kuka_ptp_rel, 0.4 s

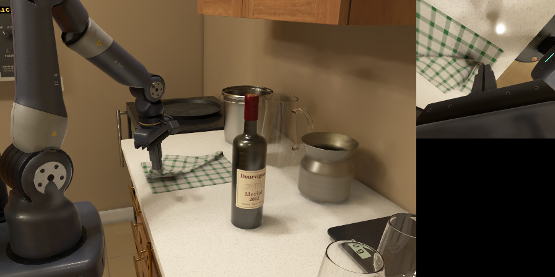R joints -30 13 116 4 44 70, 336 170 68, 9 10 -99, -68 -72 -14, 2. Torso joints 518. Camera 171 -780 480, 29 90 -33, 95 -31 1

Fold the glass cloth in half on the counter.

PTP_REL {A1 1.47, A2 4.82, A3 3.13, A4 1.02, A5 -8.05, A6 -1.50}
GRIP(0.0)
